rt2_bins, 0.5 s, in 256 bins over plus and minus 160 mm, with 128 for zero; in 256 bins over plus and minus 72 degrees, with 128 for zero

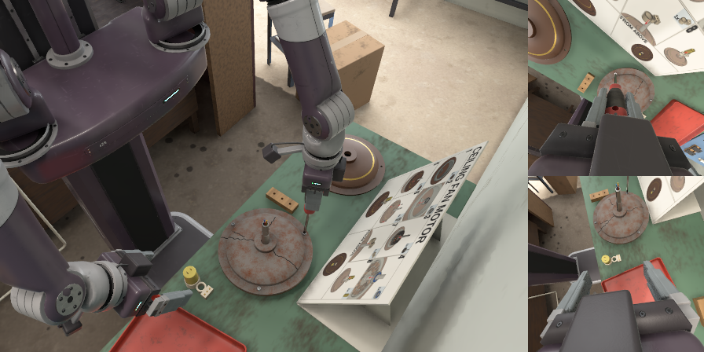R 368 -183 206, 4 58 -82, 100 -7 0, 94. L 472 123 200, 0 0 -100, 46 -89 0, 33. Base. Camera 676 -288 865, -38 47 -80, 78 63 0

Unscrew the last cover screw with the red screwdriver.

0 128 128 128 128 128 128 0 125 130 128 128 128 202 192 128 128 128
